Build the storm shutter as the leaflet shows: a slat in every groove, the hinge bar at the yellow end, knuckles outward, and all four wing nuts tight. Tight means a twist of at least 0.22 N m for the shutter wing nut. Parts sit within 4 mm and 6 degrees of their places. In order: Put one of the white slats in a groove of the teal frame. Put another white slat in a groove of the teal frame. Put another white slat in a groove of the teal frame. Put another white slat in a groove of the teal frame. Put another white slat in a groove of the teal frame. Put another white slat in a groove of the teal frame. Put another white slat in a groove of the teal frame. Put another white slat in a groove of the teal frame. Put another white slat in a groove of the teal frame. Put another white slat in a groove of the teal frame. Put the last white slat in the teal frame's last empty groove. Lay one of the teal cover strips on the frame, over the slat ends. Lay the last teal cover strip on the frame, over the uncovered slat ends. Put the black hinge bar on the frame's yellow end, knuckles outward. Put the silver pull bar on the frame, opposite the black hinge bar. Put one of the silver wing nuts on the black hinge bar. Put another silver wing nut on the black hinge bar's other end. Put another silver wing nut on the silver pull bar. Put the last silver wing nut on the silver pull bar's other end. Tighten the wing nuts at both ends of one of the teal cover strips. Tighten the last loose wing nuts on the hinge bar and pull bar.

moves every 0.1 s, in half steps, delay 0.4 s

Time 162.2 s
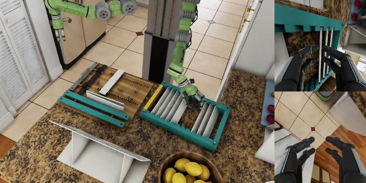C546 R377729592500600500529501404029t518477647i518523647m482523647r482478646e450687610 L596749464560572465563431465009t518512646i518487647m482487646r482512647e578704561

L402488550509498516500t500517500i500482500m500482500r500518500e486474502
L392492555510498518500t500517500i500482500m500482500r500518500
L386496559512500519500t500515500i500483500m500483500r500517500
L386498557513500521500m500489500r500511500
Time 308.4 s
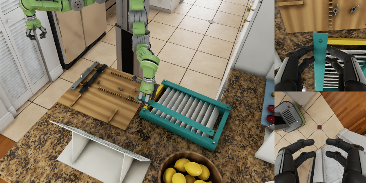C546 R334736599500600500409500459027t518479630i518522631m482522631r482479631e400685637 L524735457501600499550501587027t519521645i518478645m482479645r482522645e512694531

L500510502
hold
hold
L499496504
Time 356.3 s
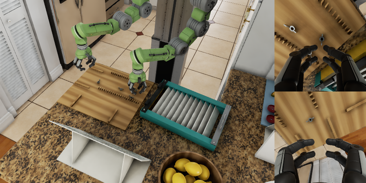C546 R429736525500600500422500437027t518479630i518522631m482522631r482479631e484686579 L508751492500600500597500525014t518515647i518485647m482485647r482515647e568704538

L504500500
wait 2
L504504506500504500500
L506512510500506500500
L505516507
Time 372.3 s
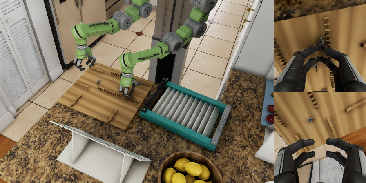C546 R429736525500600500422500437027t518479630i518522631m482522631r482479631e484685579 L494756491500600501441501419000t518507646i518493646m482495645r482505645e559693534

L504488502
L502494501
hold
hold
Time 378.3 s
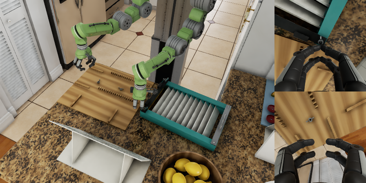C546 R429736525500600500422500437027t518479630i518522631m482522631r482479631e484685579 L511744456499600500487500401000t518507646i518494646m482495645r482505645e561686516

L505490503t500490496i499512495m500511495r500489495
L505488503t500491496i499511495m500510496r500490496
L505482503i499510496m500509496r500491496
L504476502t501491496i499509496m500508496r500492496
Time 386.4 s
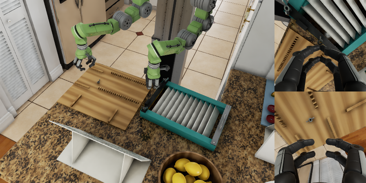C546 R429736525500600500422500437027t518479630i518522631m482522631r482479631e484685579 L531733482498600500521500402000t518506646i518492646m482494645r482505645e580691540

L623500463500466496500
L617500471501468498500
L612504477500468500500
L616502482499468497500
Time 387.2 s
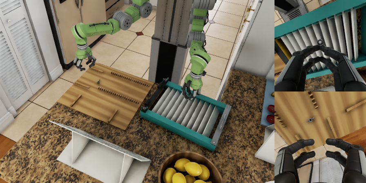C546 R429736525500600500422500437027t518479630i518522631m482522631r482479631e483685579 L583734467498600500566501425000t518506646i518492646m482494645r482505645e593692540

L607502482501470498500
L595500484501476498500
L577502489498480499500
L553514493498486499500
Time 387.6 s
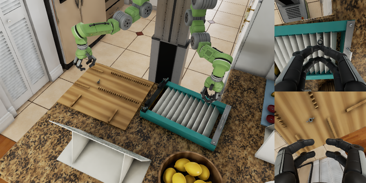C546 R429736525500600500422500437027t518479630i518522631m482522631r482479631e483685579 L609734463499600500583501444000t518506646i518492646m482494645r482505645e599691537

L533526496499490497500
L516526499
L504522502
L498512504
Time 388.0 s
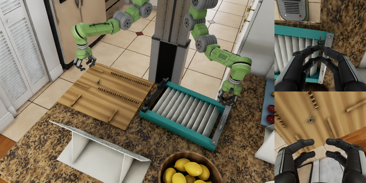C546 R429736525500600500422500437027t518479630i518522631m482522631r482479631e483685579 L629735459499600500592501461000t518506646i518492646m482494645r482505645e606690530

hold
hold
hold
hold
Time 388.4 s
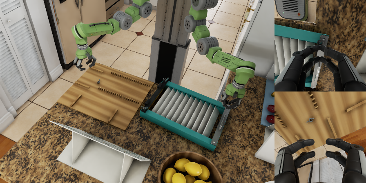C546 R429736525500600500422500437027t518479630i518522631m482522631r482479631e484685579 L634740458500600500594500465000t518506646i518492646m482494645r482505645e607693529

hold
L499498502
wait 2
L506500501
L514500498
L517502497
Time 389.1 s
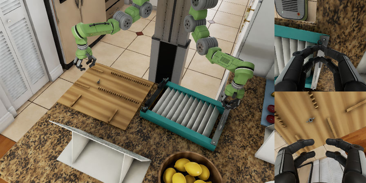C546 R429736525500600500422500437027t518479630i518522631m482522631r482479631e484685579 L633741458500600500594500465000t518506646i518492646m482494645r482505645e607694529

L513504500
L506504501
L502506501
L501506503
L501504503
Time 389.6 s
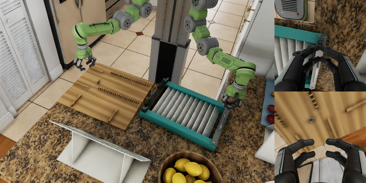C546 R429736525500600500422500437027t518479630i518522631m482522631r482479631e484685579 L635741457500600500594500465000t518506646i518492646m482494645r482505645e608693528

L499504502
L499504502
L501504503
L502502505
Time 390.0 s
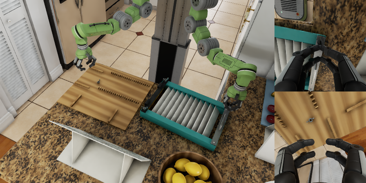C546 R429736525500600500422500437027t518479630i518522631m482522631r482479631e484685579 L636743457500600500594500465000t518506646i518492646m482494645r482505645e608694528

L502502505
hold
L502504505
hold
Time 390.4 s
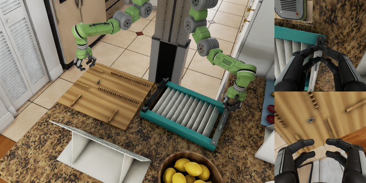C546 R429736525500600500422500437027t518479630i518522631m482522631r482479631e484685579 L636744457500600500594500465000t518506646i518492646m482494645r482505645e608695528

L503504508500504500500
L502502510500508500500
L498500508500512500500
L495500506500514500500
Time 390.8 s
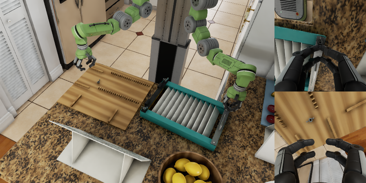C546 R429736525500600500422500437027t518479630i518522631m482522631r482479631e484685579 L636744457500600500594500465000t518506646i518492646m482494645r482505645e608695528

L496498504500516500500
L496498504500518500500
L497498505500520500500
L499498506500522500500
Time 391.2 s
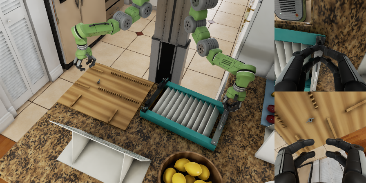C546 R429736525500600500422500437027t518479630i518522631m482522631r482479631e484685579 L636745457500600500592500460000t518506646i518492646m482494645r482505645e608695529

L496498509500526500500
L493498510500528500500
L493498510500528500500
L496498509500526500500
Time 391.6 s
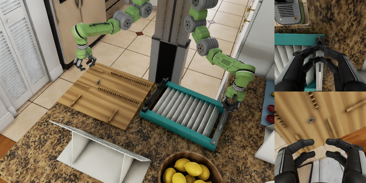C546 R429736525500600500422500437027t518479630i518522631m482522631r482479631e484685579 L635745458500600500586500448000t518506646i518492646m482494645r482505645e608694529

L496498507500516500500
L499498506500506500500
hold
hold
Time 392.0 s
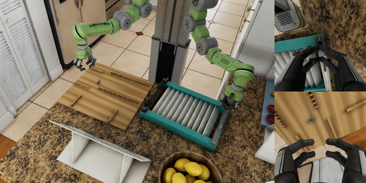C546 R429736525500600500422500437027t518479630i518522631m482522631r482479631e484685579 L634745458500600500574500433000t518506647i518492646m482494645r482505645e607694530

L500496504t500489495i500517492m500514493r500485493
L500494504t500490496i500515493m500512494r500488494
L500490504t500491496i500513494m500511495r500489495
L500486504t500492497i500512495m500509496r500490496
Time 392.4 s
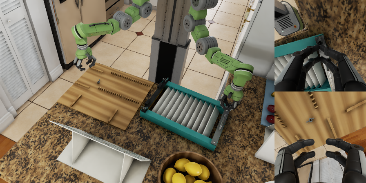C546 R429736525500600500422500437027t518479630i518522631m482522631r482479631e484685579 L634745459500600500568500427000t518506647i518492646m482494645r482505645e607694531

L500482504i499511495r500491496
L500476504i499510495m500508496
L500472504t500492496r500492496
L497476505t500494497i500506498m500508497r500491496
L499486502
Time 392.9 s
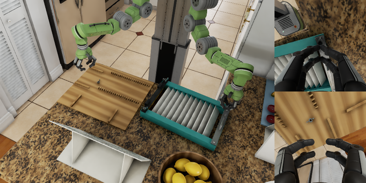C546 R429736525500600500422500437027t518479630i518522631m482522631r482479631e484685579 L634744459499600500568500427000t518507648i518492647m482494646r482505646e607693531

L500496500r500492497
hold
hold
R495494515500504500500 L496484503500502500500
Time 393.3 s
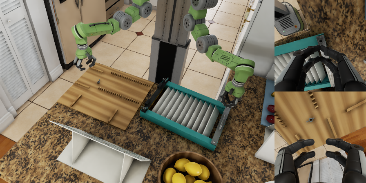C546 R429736525500600500422500437027t518479630i518522631m482522631r482479631e484685579 L633738460500600499569500427000t518505647i518494645m482494646r482505646e607691531

R489494530500508500500 L491474505500504500500t500494497i500507497m500508497
R482494554500514500500 L473476509500512500500t500497498i500503498m500504498r500496498
R477496573500520500500e505510529 L453488514500520500500t500504499i500497499m500497499r500504499
R472496593500526500500e507518535 L427494522500532500500t500509500i500492501m500492500r500509500e471494531
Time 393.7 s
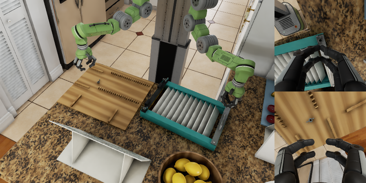C546 R429736525500600500422500437027t518479630i518522631m482522631r482479631e484685579 L633738459500600500568500427000t518505647i518494646m482494646r482506646e607691530

R468498605500530500500e508514538 L404498526500540500500i500492501
R465498612500532500500e505508536 L387500529500546500500m500494501r500506501e468506538
R463502611501532498500 L382500531502550501500e472512535
R463500602503528499500e497498514 L378498529501552503500e475514528
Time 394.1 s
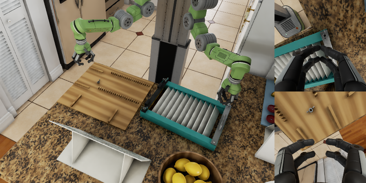C546 R425735537500600500415500447027t518479630i518522631m482522631r482479631e485686584 L626735461500600500560500420000t518508646i518492645m482492646r482508646e605689532

R465500588502524501500e495494511 L379498527501552503500e478510522
R472498571502520501500 L377500528501552503500
R480496555502516501500 L377498533501552503500
R488496539502510501500 L380502539501554503500
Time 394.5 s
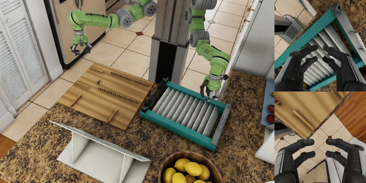C546 R417735561501600499405500468027t518479630i518522631m482522631r482479631e486688592 L602734467501600500528499404013t518515647i518485646m482485646r482515647e598690541

R494500526502506501500 L386506542501554503500
R497500514 L380506543501552503500
L376504543501552503500
L379500541499552502500
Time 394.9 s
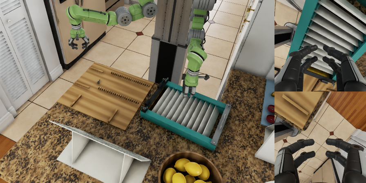C546 R411735575500600500402500482027t518479630i518522631m482522631r482479631e484687595 L575734474501600500489500401014t518515647i518485646m482485646r482515647e593691546

L381500542499552502500
L383498542501552503500
L381496546501552503500
L380498548501552503500e445482484
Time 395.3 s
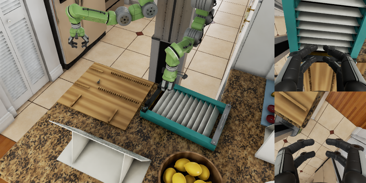C546 R411735577500600500401500483027t518479630i518522631m482522631r482479631e484687596 L549735483501600500452500413014t518515647i518485646m482485646r482515647e589692547

L380500548501552503500
L382500549501552503500
L386500551501552503500
L385500552500554504500
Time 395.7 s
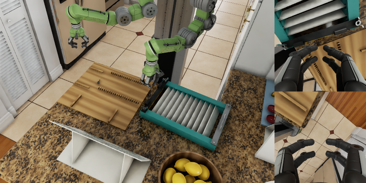C546 R411735577500600500401500483027t518479630i518522631m482522631r482479631e484687596 L523735492501600500422501438014t518515647i518485646m482485646r482515647e580690543

L386500555500554504500
L385500557500552504500
L385500557500552504500
L388498554501550503500
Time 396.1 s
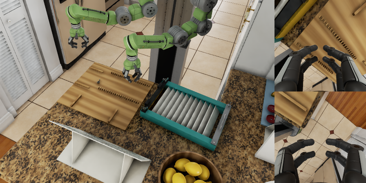C546 R410735577500600500401500483027t518479630i518522631m482522631r482479631e484687596 L497736503502600500404502472014t518515647i518485646m482485646r482515647e565686541

L397496550499546502500
L412498543500542504500
L429502536500536504500
L446516527500526504500
